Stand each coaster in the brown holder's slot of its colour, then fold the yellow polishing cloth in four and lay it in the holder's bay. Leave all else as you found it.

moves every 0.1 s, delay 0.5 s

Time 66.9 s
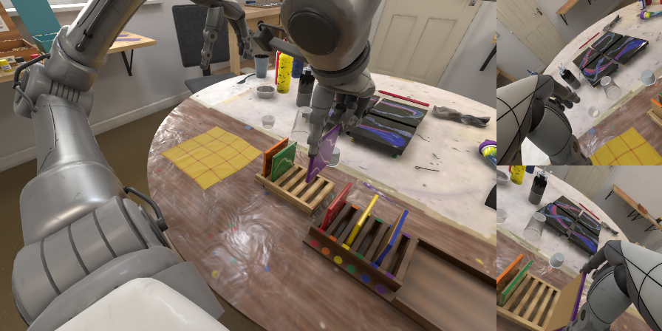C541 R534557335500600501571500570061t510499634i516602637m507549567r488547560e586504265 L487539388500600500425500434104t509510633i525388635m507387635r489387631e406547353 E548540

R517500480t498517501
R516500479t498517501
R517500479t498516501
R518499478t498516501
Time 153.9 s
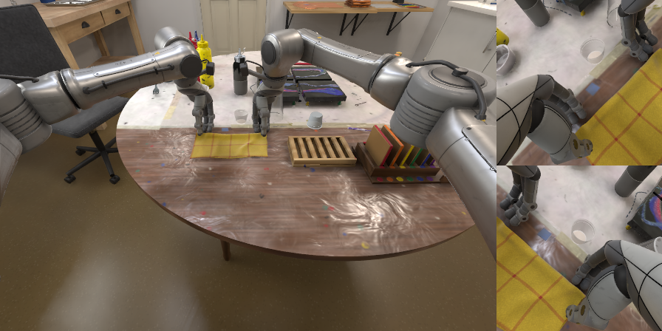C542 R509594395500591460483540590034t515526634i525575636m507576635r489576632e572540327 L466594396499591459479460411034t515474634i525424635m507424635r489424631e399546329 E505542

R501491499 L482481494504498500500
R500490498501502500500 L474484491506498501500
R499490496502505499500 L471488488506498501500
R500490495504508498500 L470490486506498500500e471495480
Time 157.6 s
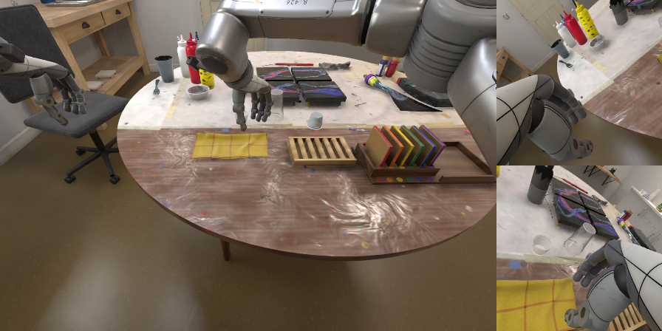C543 R499581381500600500558500581045t514520634i525581635m507581635r488582631e562517322 L396567366500600500491500400034t515474634i525424635m507424635r489424631e351525262 E505542

R493504500501512500500t500499500i500501500
R492504500501513500500t500499500i500501500m500501500r500501500
R493504500500513500500t500499500
R493504501500513500500
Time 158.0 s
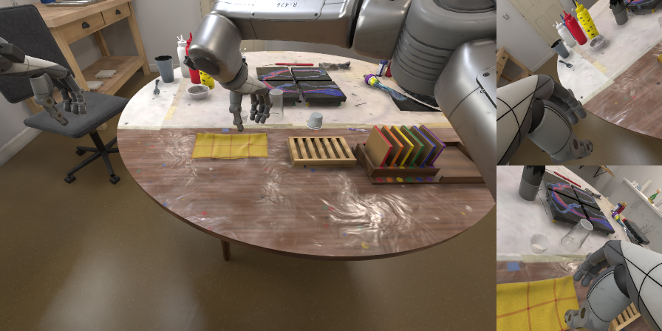C543 R498582382500600500566500575046t514520634i525582635m507582635r488582631e557518322 L396567366500600500491500400034t515474634i525424635m507424635r489424631e351526262 E505542

R493504500500513500500
R493504499500513500500
R494505499501513500500
R494505500501513500500
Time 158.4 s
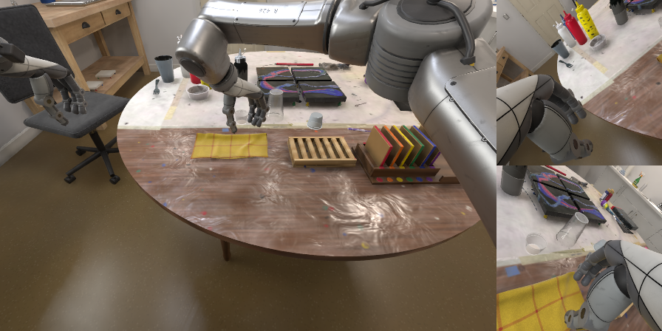C543 R494584382500600500579500562048t513519634i525583635m507583635r488583631e549521323 L396567366500600500491500400034t515474634i525424635m507424635r489424631e351526262 E505542

R494506500500512500500
R495506500500513500500
R495506500500513500500
R495506500501513500500
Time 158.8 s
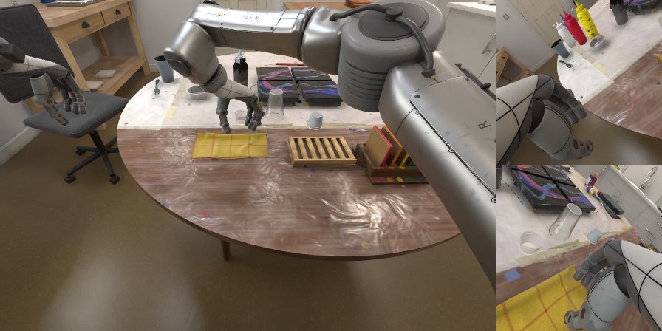C543 R491586383500600499589500546049t513518634i525583635m507584635r488584631e540525323 L396567366500600500491500400034t515474634i525424635m507424635r489424631e351526262 E505542

R495507500501513500500
R497508499500513500500
R498508499500511500500
R499508498501509500500
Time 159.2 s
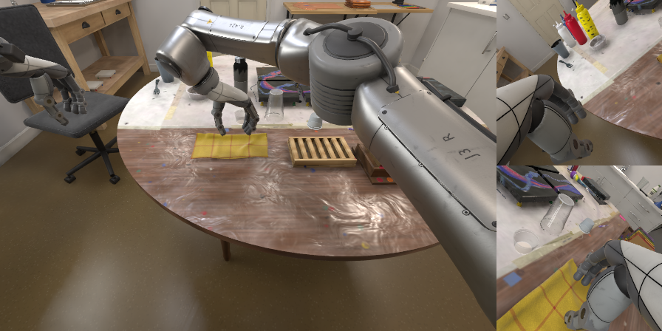C542 R489585383500600499596500528049t513518634i525583635m507584635r488584631e531526321 L396564365499600500492500400034t515474634i525424635m507424635r489424631e352522261 E505542

R500508498501505500500
R501508498
R501507498
R501505498
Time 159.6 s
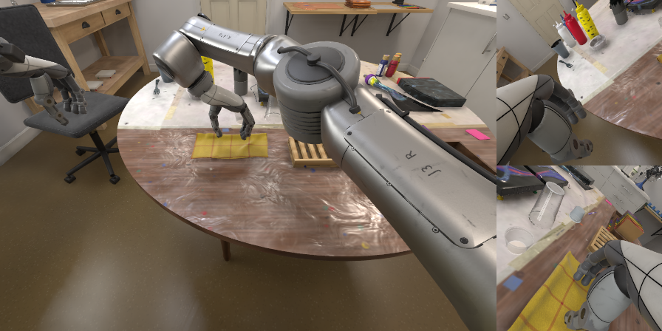C542 R486589383500600499600500509049t513518634i525583635m507584635r488584631e521532319 L396564365499600500492500400034t515474634i525424635m507424635r489424631e352522261 E505542

R501504498
R502504498
R502503498
R502501498
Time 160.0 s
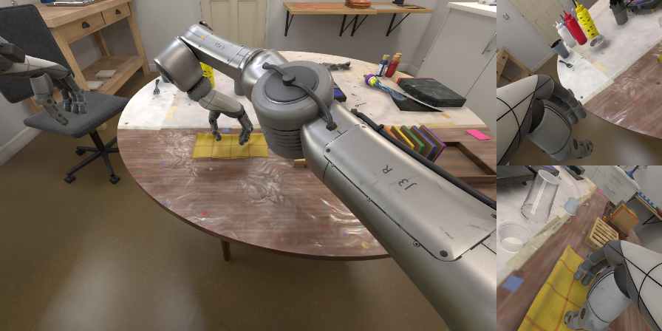C542 R486593383500600500600500501049t513518634i525583635m507584635r488584631e515537317 L396564365500600500492500400034t515474634i525424635m507424635r489424631e352522261 E505542

R502500497
hold
hold
hold
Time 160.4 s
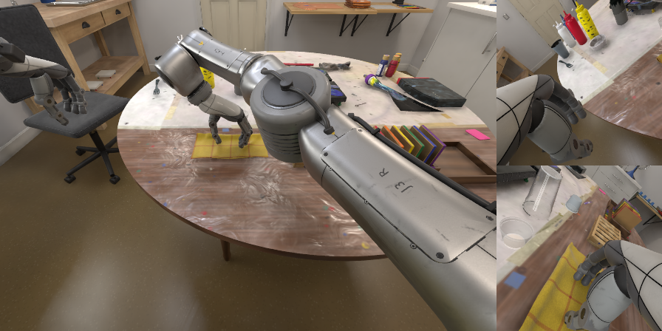C542 R486595383500600500600500501049t513518634i525583635m507584635r488584631e515538317 L396564365500600500492500400034t515474634i525424635m507424635r489424631e352522261 E505542

hold
hold
R502499497
hold
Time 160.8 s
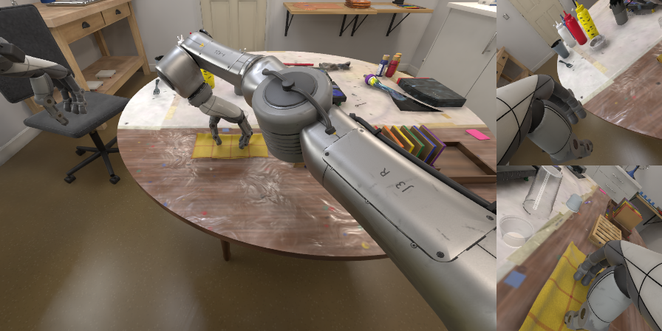C542 R486596383500600500600500501049t513518634i525583635m507584635r488584631e516538317 L396564365500600500492500400034t515474634i525424635m507424635r489424631e352522261 E505542

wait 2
R501500497
R502501497
R502502498
R502503498
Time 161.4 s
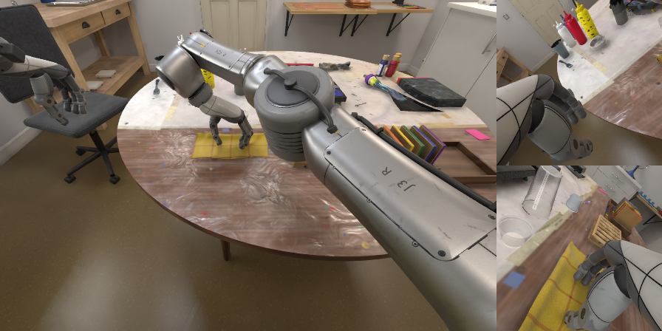C542 R486596383500600500600500501049t513518634i525583635m507584635r488584631e516538317 L396564365500600500492500400034t515474634i525424635m507424635r489424631e352522261 E505542

R501503498
R501502498
R501502498
R502503498
Rm499500500
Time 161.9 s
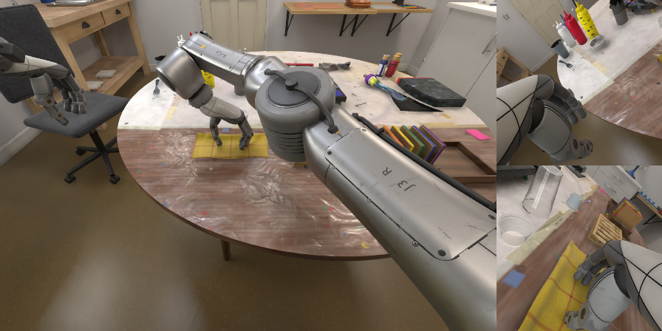C542 R486597383500600500600500501049t513518634i525583635m507584635r488584631e517538318 L396564365500600500492500400034t515474634i525424635m507424635r489424631e352522261 E505542

R501502498
Rt500501500r500498500
Rt501510499i500495500m500498500r500494500 L501499499
Rt501520497i499490499m500495500
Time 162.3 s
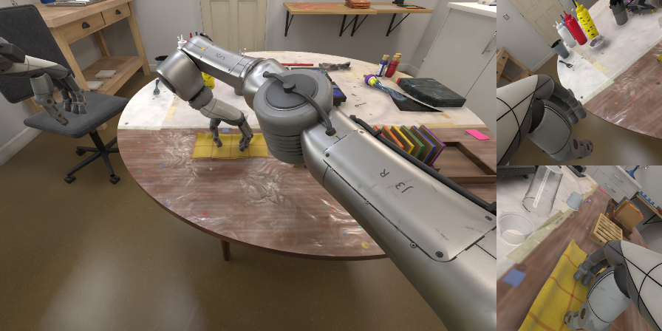C542 R486597383500600500600500501049t513518634i525583635m507584635r488584631e516539317 L396564365500600500492500400034t515474634i525424635m507424635r489424631e352522261 E505542

R501503498t502527494i499485498m500492499
Rt502525493i499484497m500490498r500496500
Rt500510497i500491498m500493499r500494500
R501501498t498500500i500497499m500497500r500496500
Rt497489504i501504501m500502501r501500500
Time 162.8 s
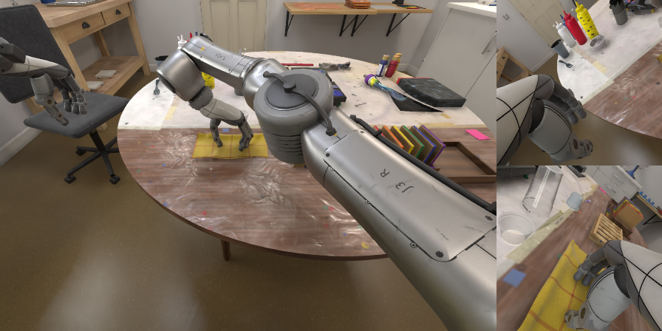C542 R486597383500600500600500501043t514523633i525581635m506583635r488580631e516539318 L396564365500600500492500400034t515474634i525424635m507424635r489424631e352522262 E505542

Rt496481505i501509502m500505502r500504500
Rt496481505i501511503m500506503r500504500
Rt497486503i501510503
Rt498489502i501508502m500505502
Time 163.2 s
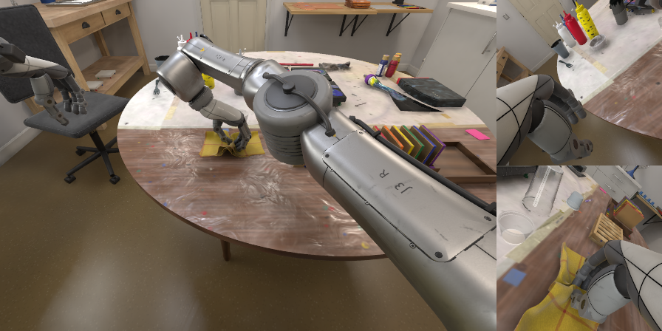C542 R486598383500600500600500501006t519547628i524566632m506572633r488574631e516539317 L396564365500600500492500400034t515474634i525424635m507424635r489424631e352522261 E505542

R501503498t499492501
Rt499494500i500506501
Rt500498500i500502501m500500501r500498500
Rt501506499i500498500m500499500r500497500
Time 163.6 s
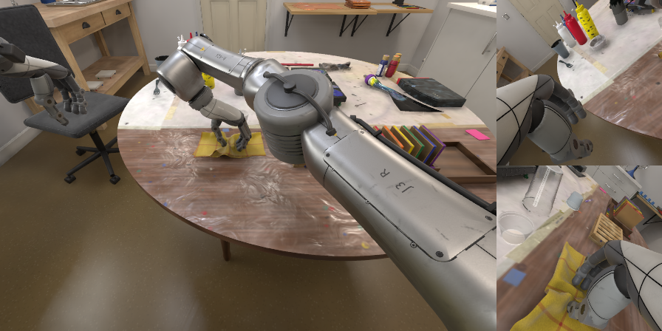C542 R486598383500600500600500501026t516531633i525573634m506575634r489577631e516539318 L396564365500600500492500400034t515474634i525424635m507424635r489424631e352522261 E505542

R502502498t501516497i500493498m500497499r500495500
Rt502524494i499488497m500494498r500496500
R501502498t503529490i499484495m500492497
Rt502522492i499487496m500492498r500497500
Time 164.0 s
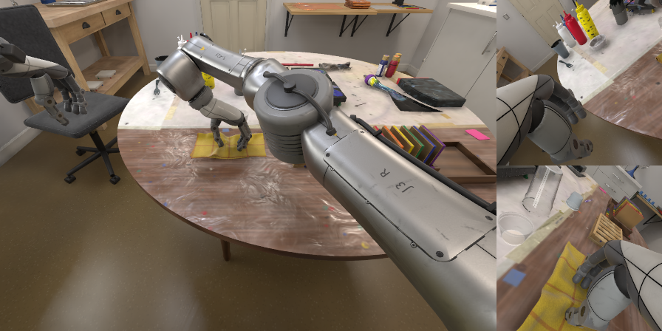C542 R486597383500600500600500501040t514522634i525577636m506577635r489578631e516539318 L396564365500600500492500400034t515474634i525424635m507424635r489424631e352522262 E505542

R501501498t499508498i499494499m500495500r500496500
R501501498t498500501i500498500m500498501r500496500
Rt498496502i500499501r500496500
R501502498t498494503i500500501m500500501r500497500
